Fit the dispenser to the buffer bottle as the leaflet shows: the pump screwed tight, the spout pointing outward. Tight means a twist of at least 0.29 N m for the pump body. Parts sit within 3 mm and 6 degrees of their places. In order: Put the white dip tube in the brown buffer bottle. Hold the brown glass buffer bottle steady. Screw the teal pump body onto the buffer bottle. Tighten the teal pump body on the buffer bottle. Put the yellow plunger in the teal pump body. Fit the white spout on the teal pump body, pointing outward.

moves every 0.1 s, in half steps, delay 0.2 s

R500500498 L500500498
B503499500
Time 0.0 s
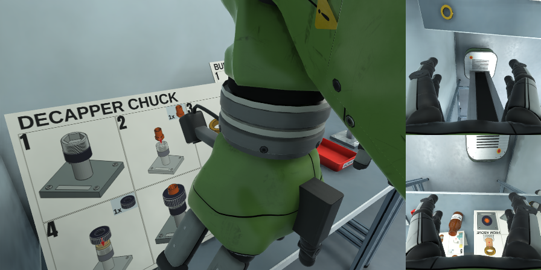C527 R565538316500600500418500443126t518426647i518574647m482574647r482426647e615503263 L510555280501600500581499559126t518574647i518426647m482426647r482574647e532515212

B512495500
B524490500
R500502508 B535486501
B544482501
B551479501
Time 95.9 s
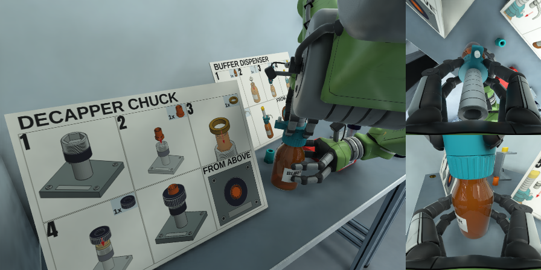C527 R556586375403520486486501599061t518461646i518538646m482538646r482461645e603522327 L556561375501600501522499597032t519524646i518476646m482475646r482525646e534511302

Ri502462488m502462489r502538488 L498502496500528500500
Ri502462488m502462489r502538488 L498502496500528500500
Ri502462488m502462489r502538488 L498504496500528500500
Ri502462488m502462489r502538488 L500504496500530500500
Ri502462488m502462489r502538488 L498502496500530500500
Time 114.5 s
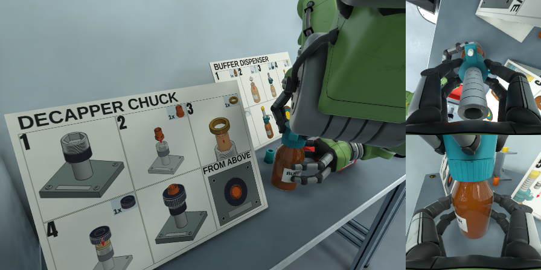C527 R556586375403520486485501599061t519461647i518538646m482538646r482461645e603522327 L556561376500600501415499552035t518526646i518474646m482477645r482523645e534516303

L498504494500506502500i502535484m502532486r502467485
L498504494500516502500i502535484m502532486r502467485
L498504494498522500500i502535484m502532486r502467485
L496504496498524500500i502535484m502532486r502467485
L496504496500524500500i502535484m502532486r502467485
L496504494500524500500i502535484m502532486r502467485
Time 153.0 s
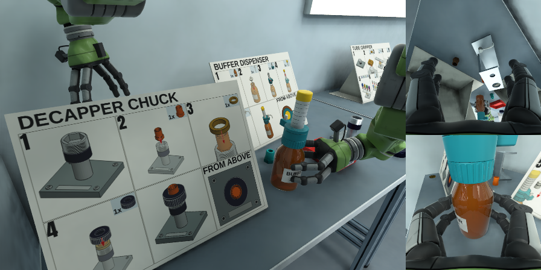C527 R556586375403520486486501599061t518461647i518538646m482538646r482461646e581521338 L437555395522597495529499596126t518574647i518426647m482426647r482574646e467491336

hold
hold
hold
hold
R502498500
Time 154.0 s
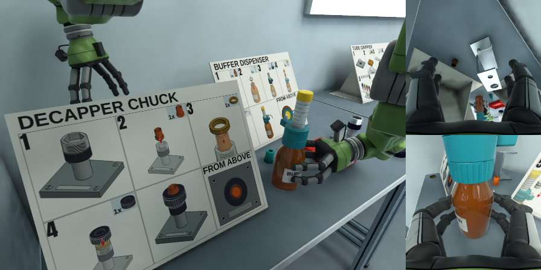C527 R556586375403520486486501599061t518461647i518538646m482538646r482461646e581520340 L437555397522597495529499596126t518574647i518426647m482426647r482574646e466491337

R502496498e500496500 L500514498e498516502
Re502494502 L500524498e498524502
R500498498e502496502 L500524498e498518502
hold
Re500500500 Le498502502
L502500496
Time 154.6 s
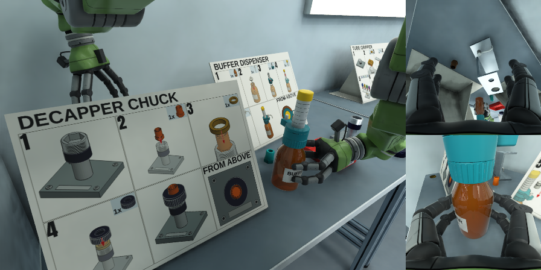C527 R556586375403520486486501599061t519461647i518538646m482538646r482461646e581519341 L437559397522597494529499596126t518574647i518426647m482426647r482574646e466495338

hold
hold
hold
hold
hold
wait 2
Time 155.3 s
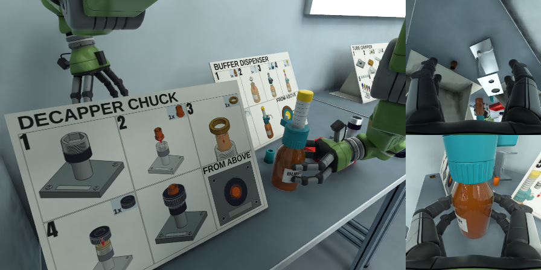C527 R556586375403520486486501599061t519461647i518538646m482538646r482461646e581519341 L437560397522597495529499596126t518574647i518426647m482426647r482574646e466495337

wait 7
Re508490508
Re513482515
Re515478517 Le500502502
Re515478517
Re517476519
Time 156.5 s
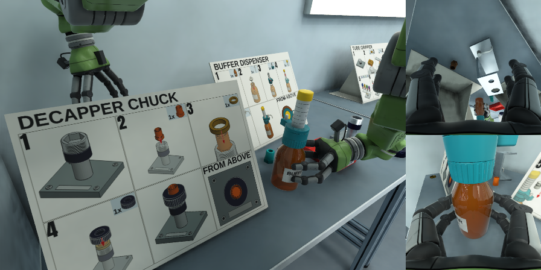C527 R556585375403520486486501599061t519461647i518538646m482538646r482461646e582517342 L437559397522597495529499596126t518574647i518426647m482426647r482574646e466494338

Re517478519 Le500502502
hold
hold
R500498498
hold
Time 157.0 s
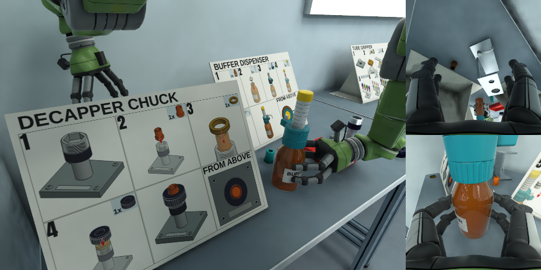C527 R556586375403520486486501599061t519461647i518538646m482538646r482461646e586512346 L437560397522597495529499596126t518574647i518426647m482426647r482574646e466495337

hold
L502500498
R500496498e498502498 L502508498e498508502
Re494504494 L500518498e498520502
Re492508492 L500526496e498530502
Re494508494 L500530496e498530502
R502498498e496506496 L500530498e498524502
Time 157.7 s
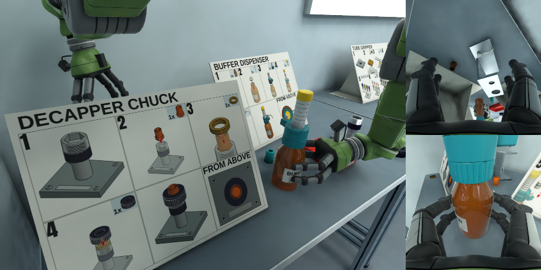C527 R556585375403520486486501599061t519461647i518538646m482538646r482461646e585513346 L437562397522597495529499596126t518574647i518426647m482426647r482574646e466497338

Re498506498 L500526498e498520502
Re498506498 L502520496e498518502
R500500498e498504498 Le498514502
Re500502500 Le498508502
Re500502500 L500498498e498504502
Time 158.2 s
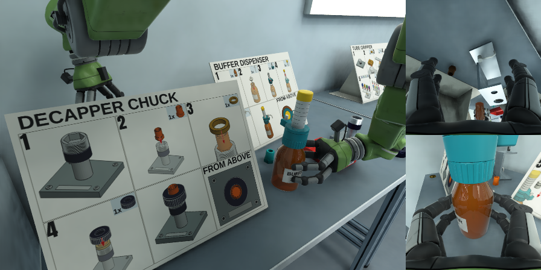C527 R556586375403521486486501599061t519461647i518538646m482538646r482461646e584514344 L437569397522597494529499596126t518574647i518426647m482426647r482574646e466504337

hold
hold
L508520504e502514506
L514542509
L515554511
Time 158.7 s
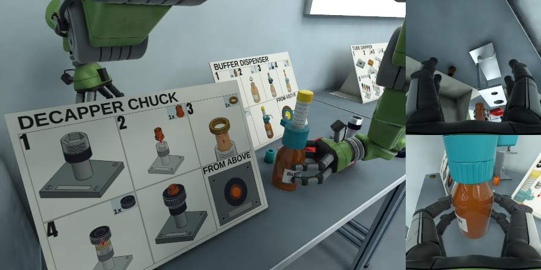C527 R556586375403520486486501599061t519461647i518538646m482538646r482461646e584515344 L437570397522597495529499596126t518574647i518426647m482426647r482574646e466506338

L515550515
R502498500 L515550511
L510544507
L508540502
L506536500
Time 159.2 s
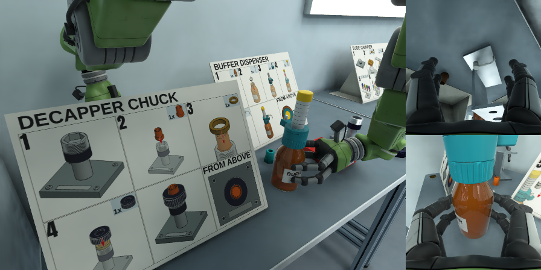C527 R556586375403520486486501599061t519461647i518538646m482538646r482461646e584515344 L440582400522597494529499596126t518574647i518426647m482426647r482574646e467507341

L504524498
hold
hold
hold
hold
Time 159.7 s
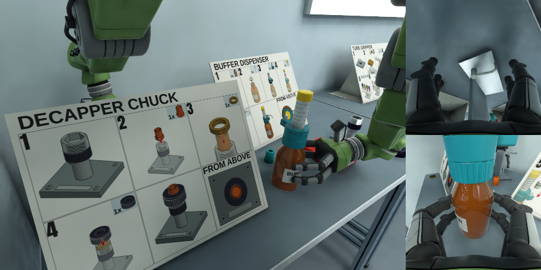C527 R556586375403520486486501599061t519461647i518538646m482538646r482461646e584515344 L441590401522597494529499596126t518574647i518426647m482426647r482574646e466505343

L502500496500500500500
L504504496
L504504498
L504504498
L504506496
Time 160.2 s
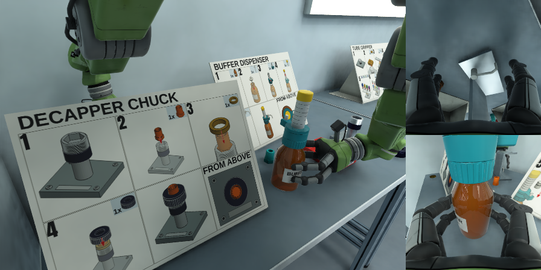C527 R556586375403520486486501599061t519461647i518538646m482538646r482461646e584515344 L442591401522597494529499596126t518574647i518426647m482426647r482574646e466505343

L504508494
L504506496
L506506496
L506504496
L504504496
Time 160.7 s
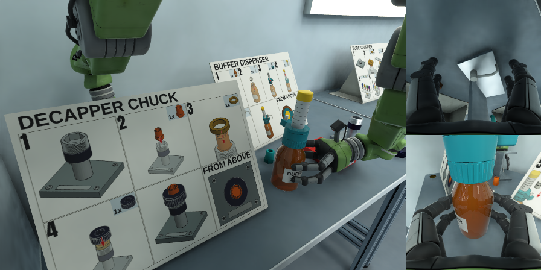C527 R556586375403520486486501599061t519461647i518538646m482538646r482461646e584515344 L443593401522597494529499596126t518574647i518426647m482426647r482574646e467505343

L504504498
L504504498
L504502498
L502500496
hold
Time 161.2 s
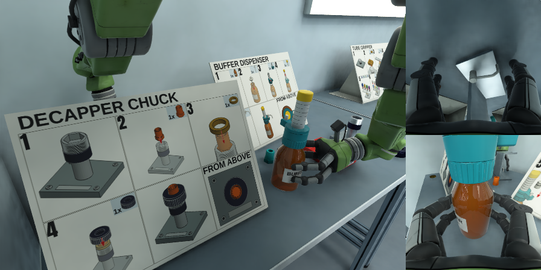C527 R556586375403520486486501599061t519461647i518538646m482538646r482461646e584515344 L444594401522597494529499596126t518574647i518426647m482426647r482574646e467505343

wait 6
L500498496
L500500496
hold
L502500496
hold
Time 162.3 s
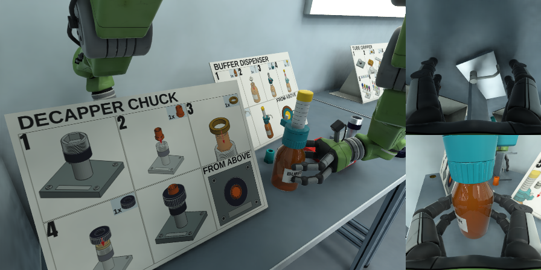C527 R556586375403520486486501599061t519461647i518538646m482538646r482461646e584515344 L444595400522597494529499596126t518574647i518426647m482426647r482574646e467505343

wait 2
Lm500500499r500498500
Lm500513504r500485505
Lm500515504r500485504
Lm500515504r500485504
Lm500515503r500485503
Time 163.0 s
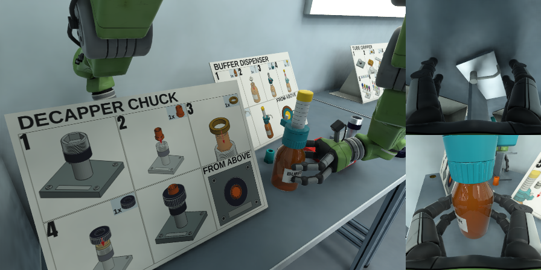C527 R556586375403520486486501599061t519461647i518538646m482538646r482461646e584515344 L444595400522597494529499596126t518574647i518426647m482435650r482563650e467505343

Lm500515502r500485502
Lm500515502r500485502
Lm500515501r500485501
Lm500515500r500485500
Lm500515499r500485499
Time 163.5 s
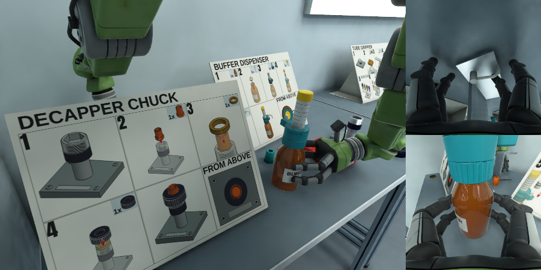C527 R556586375403520486486501599061t519461647i518538646m482538646r482461646e584515344 L444595401522597495529499596126t518574647i518426647m482458653r482543653e467505343

Lm500515499r500485499
Lm500515498r500485498
Lm500515497r500485497
L500496496m500514497r500486497
R500498498 L500494498m500514496r500486496
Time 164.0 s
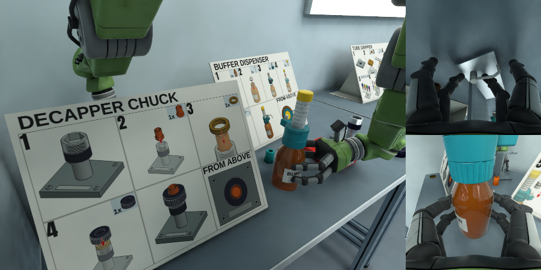C527 R556586375403520486486501599061t519461647i518538646m482538646r482461646e584515344 L444595400522597494529499596126t518574647i518426647m482475652r482523652e467505343

Lm500513495r500486495
Lm500513495r500486495
Lm500514495
hold
Lm500512495r500488495
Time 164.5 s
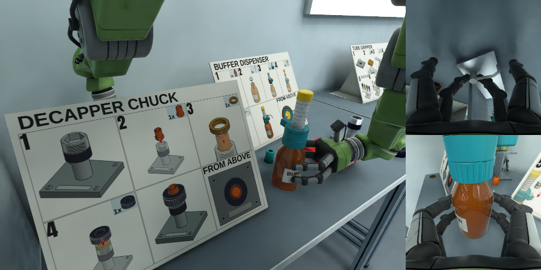C527 R556586375403520486486501599061t519461647i518538646m482538646r482461646e584515344 L444595400522597494529499596126t518574646i518426647m482488649r482514650e467506343

Lm500513495r500486495
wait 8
L500496496
L500492496
L500490496
L500490496
L502492496
L502494496
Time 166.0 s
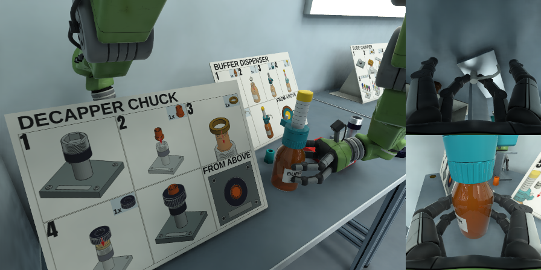C527 R556586375403520486486501599061t519461647i518538646m482538646r482461646e584515344 L444594400522597494529499596126t518574646i518426647m482488649r482515650e467507342

L502492496
L500488496
L500486496
L502486496
L502488496
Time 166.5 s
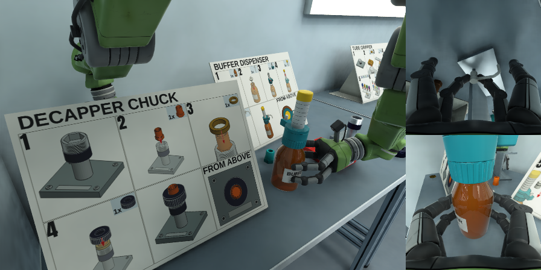C527 R556586375403520486486501599061t519461647i518538646m482538646r482461646e584515344 L444592400522597494529499596126t518574646i518426647m482488649r482514650e468508341

L500490498
hold
hold
L492486496
L482472495
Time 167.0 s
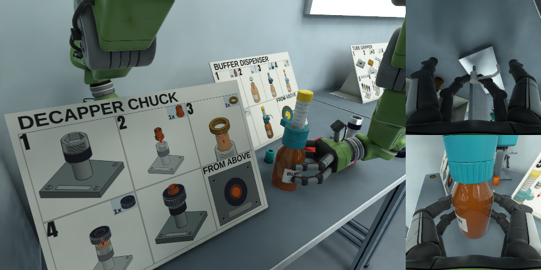C527 R556586375403520486486501599061t519461647i518538646m482538646r482461646e584515344 L444590400522597494529499596126t518574646i518426647m482488649r482514650e468509340

L474454497
L474440497
L482426495
L494420494
L504416492498500500500
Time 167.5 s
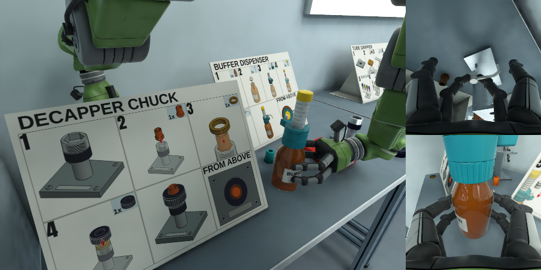C527 R556586375403520486486501599061t519461647i518538646m482538646r482461646e584515344 L438579400522597495529499596126t518574646i518426647m482488649r482514650e466507340

L509414490
L512414493
L514412495
L520410495498498498500e508446502
L528410495e512428499
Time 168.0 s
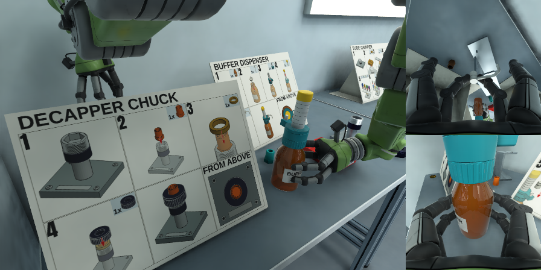C527 R556586375403520486486501599061t519461647i518538646m482538646r482461646e584515344 L439557398521598495529499596126t518574646i518426647m482488649r482514650e467505338

L540414500
L554420503498500500500
L562428505
L566432509
L568440511498500498500
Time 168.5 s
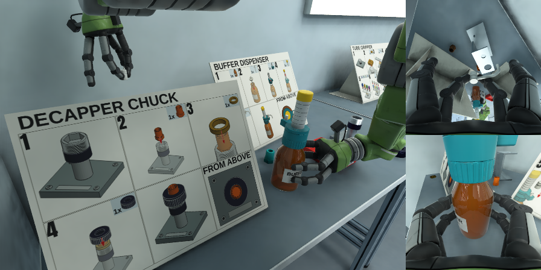C527 R556586375403520486486501599061t519461647i518538646m482538646r482461646e585514345 L449535399521598495528499596126t518574646i518426647m482488649r482514650e472491337

L573444514
Re492510492 L579454512
L586462510500498498500
L590468511
L589474515
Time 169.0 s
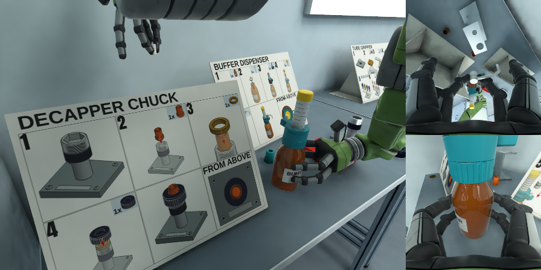C527 R556586375403520486486501599061t519461647i518538646m482538646r482461646e583515343 L470521403522597495527499596126t518574646i518426647m482488649r482514650e483477337

L591484515498500500500
L591488513
L590492509500498500500
L588494506
L584498502
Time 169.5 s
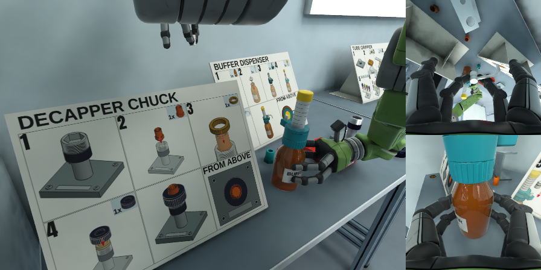C527 R556586375403520486486501599061t519461647i518538646m482538646r482461646e583515344 L492517407521598494526500596126t518574646i518426647m482488649r482514650e491475338

L580504498
L578510496500498498500e530514498
L576512496
L570514494e528512495
L563516489
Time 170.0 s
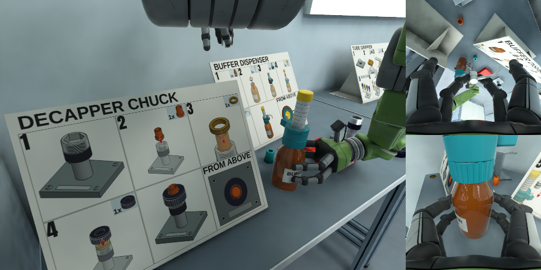C527 R556586375403520486486501599061t519461647i518538646m482538646r482461646e583515344 L514518408522598495525500597126t518574646i518426647m482488649r482514650e500478338

L557520485
L553524481e521520485
L549526476
L545526474500498498500
L539528474
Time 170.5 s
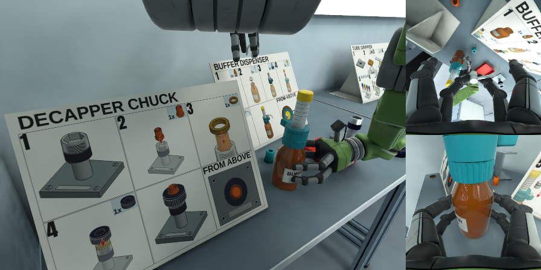C527 R556586375403520486486501599061t519461647i518538646m482538646r482461646e583515344 L530523405522597495525500597126t518574646i518426647m482488649r482514650e507483336

L535528474
L529530473
L526530471
L522528467500498500500
L518526467
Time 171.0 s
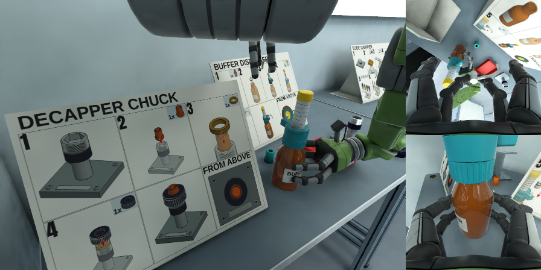C527 R556586375403520486486501599061t519461647i518538646m482538646r482461646e584515344 L540532398522597495524500597126t518574646i518426647m482488649r482514650e511492330

L514528469
L514528471
L511528473
L509528474
L505526474
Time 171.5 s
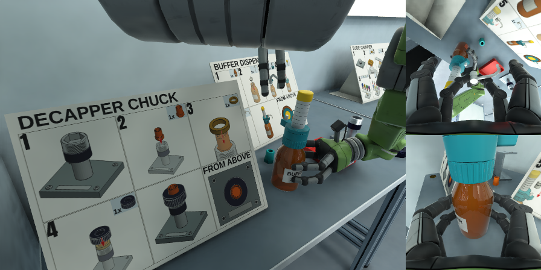C527 R556586375403520486486501599061t519461647i518538646m482538646r482461646e584515344 L545540391522597495523500597126t518574646i518426647m482488649r482514650e512499323

L505526474
L503526476
L501526480500498500500
L499514488
L500504494
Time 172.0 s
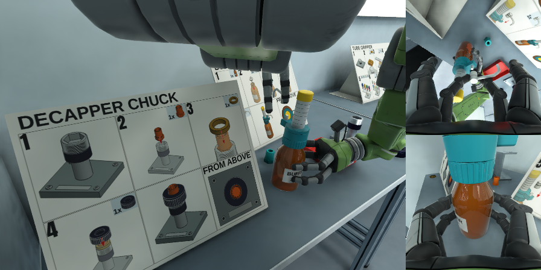C527 R556586375403520486486501599061t519461647i518538646m482538646r482461646e584515344 L546546386522597495523500597126t518574646i518426647m482488649r482514650e512503319

hold
hold
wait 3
L496500498
hold
hold
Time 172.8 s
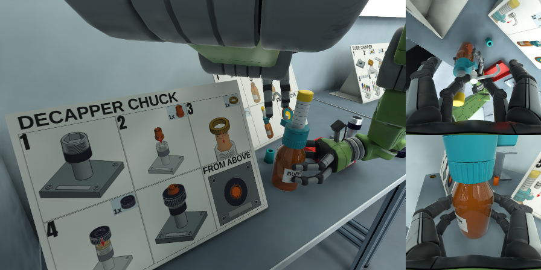C527 R556586375403520486486501599061t519461647i518538646m482538646r482461646e584515344 L546548385522597495522500597126t518574646i518426647m482488649r482514649e511505317

L500498496
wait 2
L504500496
L508504494
L510506495
L510506495
L508504496502500500500
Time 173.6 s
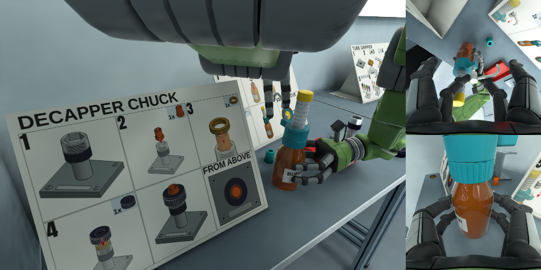C527 R556586375403520486486501599061t519461647i518538646m482538646r482461646e584515344 L547548385522597495522500597126t518574646i518426647m482488649r482514649e512505317

L506506496
L504508494
L502506494
L500504496
L500504498
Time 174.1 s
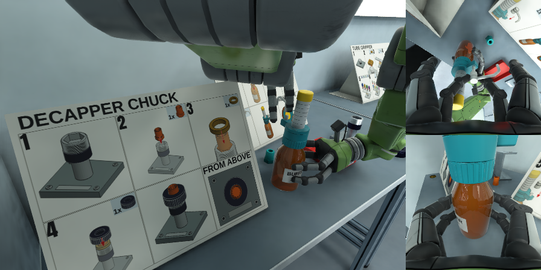C527 R556586375403520486486501599061t519461647i518538646m482538646r482461646e584515344 L549550385522597496522499597126t518574646i518426647m482488649r482514649e512506317

hold
hold
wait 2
L498502498
L496504498
L496504498
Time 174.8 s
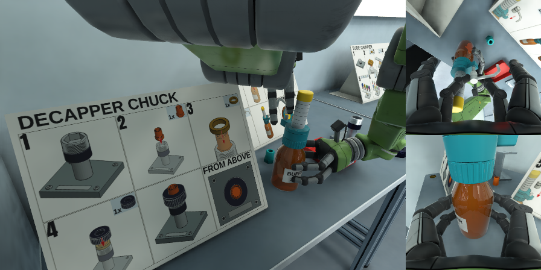C527 R556586375403520486486501599061t519461647i518538646m482538646r482461646e584515344 L549551385522597496522499597126t518574646i518426647m482488649r482514649e512507316

L498504498
hold
L498502500
L498504498
L500504498
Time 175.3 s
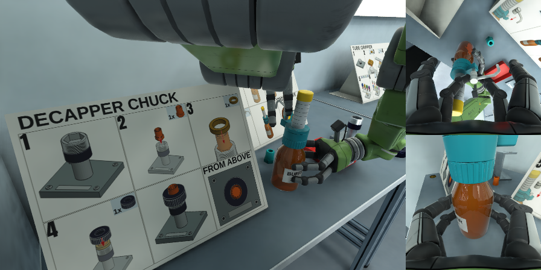C527 R556586375403520486486501599061t519461647i518538646m482538646r482461646e584515344 L548553385522597496522499597126t518574646i518426647m482488649r482514649e512508316

L500504498
Rt499525494i501462488m501462488r501538489 L500504498
Ri501462488m501462488r501538489
Ri501462488m501462488r501538489 L498502498
Rt500525494i501462488m501462488r501538489
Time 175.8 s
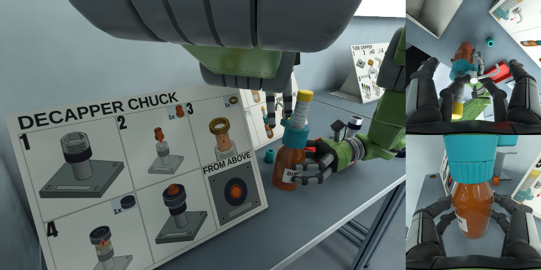C527 R556586375403520486486501599061t518461647i518538646m482538646r482461646e584515344 L548554385522597496523499597126t518574646i518426647m482488649r482514649e512508316

hold
hold
hold
L500500496500496500500
L500500494500494500500
L500500494500494500500
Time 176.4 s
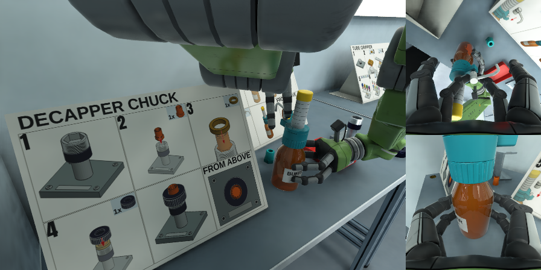C527 R556586375403520486486502599061t518461647i518538646m482538646r482461646e584515344 L548554385522597496523499597126t518574646i518426647m482488649r482514649e512508316

L500498496500494500500
L500498496500494500500
L500498496500494500500
L498500496500492500500
L498500494502492500500
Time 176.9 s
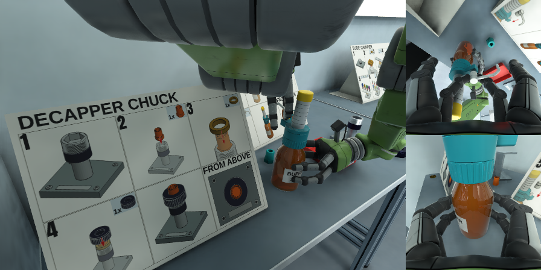C527 R556586375403520486486501599061t518461647i518538646m482538646r482461646e584515344 L549554385522597496517500599126t518574646i518426647m482488649r482514649e512509316

L500500494502494500500
L502498496500494500500
hold
hold
hold
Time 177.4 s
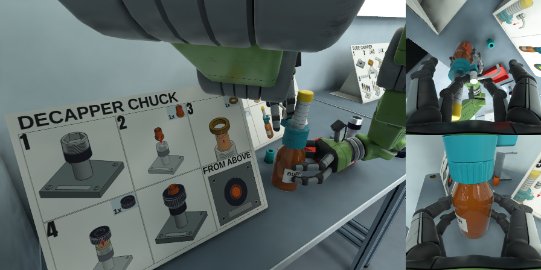C527 R556586375403520486486501599061t518461647i518538646m482538646r482461646e584515344 L549554384523597498510499599126t518574646i518426647m482488649r482514649e512510314

hold
L498500496498496500500
L498500496498494500500
L498500498498494500500
L500500498498494500500
L500500496498494500500
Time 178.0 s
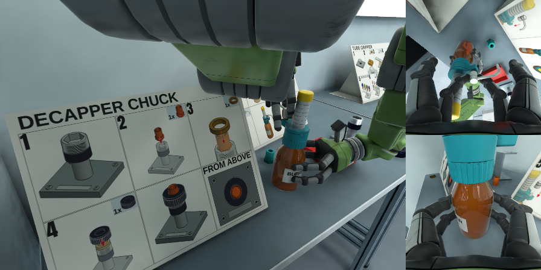C527 R556586375403520486486501599061t518461647i518538646m482538646r482461646e584515344 L549554384523597498508500600126t518574646i518426647m482488649r482514649e512510314

L500500496498494500500
L498500496498494502500
hold
hold
hold
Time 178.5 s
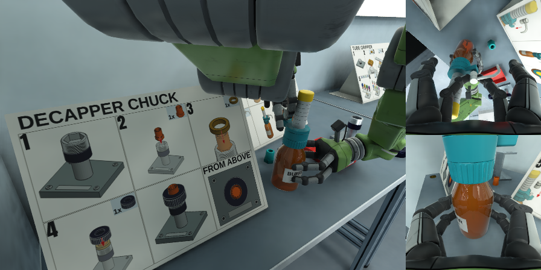C527 R556586375403520486486501599061t518461647i518538646m482538646r482461646e584515344 L549554384522597497503502600126t518574646i518426647m482488649r482514649e512510315

hold
L500502496
L500504496
L498506496
L498506496
L500508496
L500508496
L498508496
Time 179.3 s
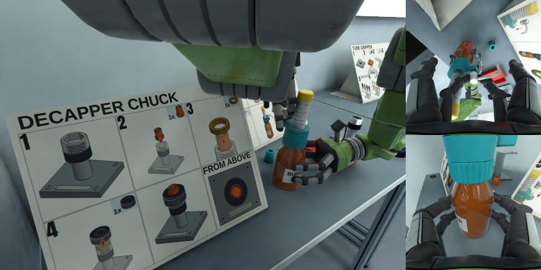C527 R556586375403520486486501599061t518461647i518538646m482538646r482461646e584515344 L549555384523597497503503600126t518574646i518426647m482488649r482514649e512510315

L498510496
L500510496
L500510496
L498510498
hold
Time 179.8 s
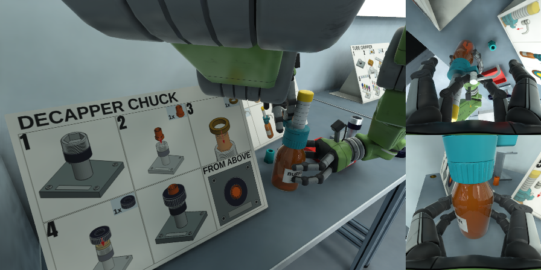C527 R556586375403520486486501599061t518461647i518538646m482538646r482461646e584515344 L549556384523597497503503600126t518574646i518426647m482488649r482514649e512510315

hold
Lm500509496r500492497
Lm500494499r500509501
Lr500514503
Lm500494499r500514503
